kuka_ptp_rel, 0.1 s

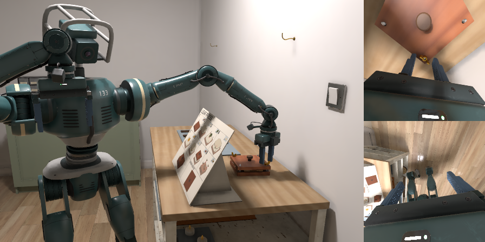R joints 107 32 -70 100 -69 115 -105, 397 -125 334, 0 0 -100, 0 -100 0, 110. L joints -53 130 -25 57 -5 56 131, 378 675 67, 0 0 -100, -3 100 0, 42. Torso joints 367. Base. Camera 1178 -250 516, -83 51 -23, 53 85 0

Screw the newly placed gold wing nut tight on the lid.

L: PTP_REL {A1 -0.15, A2 0.27, A3 -0.39, A4 0.13, A5 0.65, A6 -0.08, A7 2.46}
L: GRIP(2.0)
